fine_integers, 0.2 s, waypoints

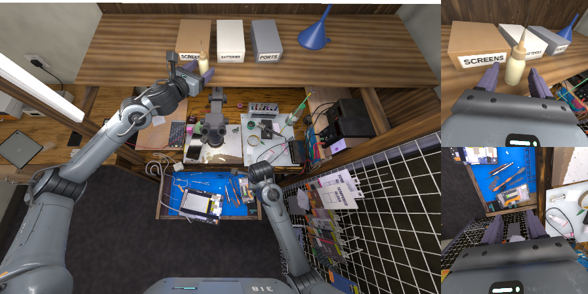R 342 -141 242, -1 0 -100, 100 -1 -1, 50. L 679 64 583, 84 -48 -25, -49 -87 0, 62. Base. Camera 216 0 1017, 36 0 -93, 1 -100 0
34241,-14066,24201,-22304,-22070,64,4985,67873,6438,58309,21902,-5801,16916,6193,0,0,0

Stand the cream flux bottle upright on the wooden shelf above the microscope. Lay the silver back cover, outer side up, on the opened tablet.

34210,-14022,24186,-22303,-22069,66,4985,64564,8422,59310,21905,-5805,16912,6193,-6,11,0
